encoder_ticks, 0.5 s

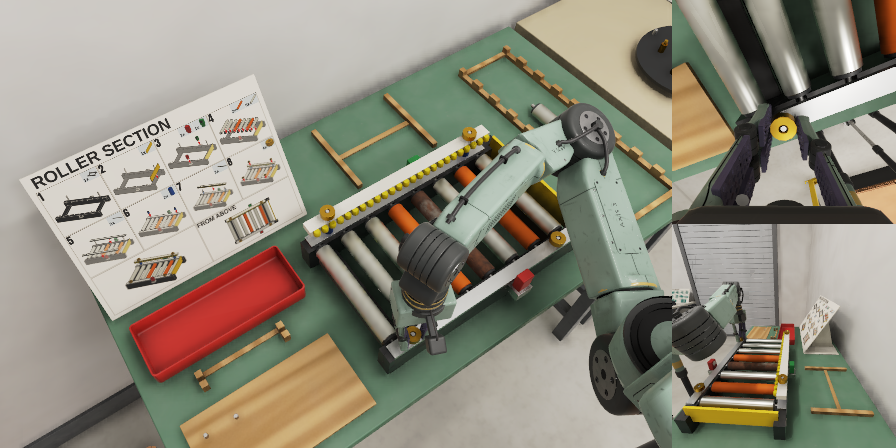R joints 31 101 -67 133 114 -98 129, 475 196 941, 0 0 -100, -39 -92 0, 26. Torso joints 617. Base. Camera 236 486 1815, 46 -29 -84, -55 -84 -2
2402,3202,1286,3563,3348,930,3517,26,617,0,0,2048

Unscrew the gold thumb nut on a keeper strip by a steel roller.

2403,3205,1286,3561,3351,932,2920,16,617,0,0,2048
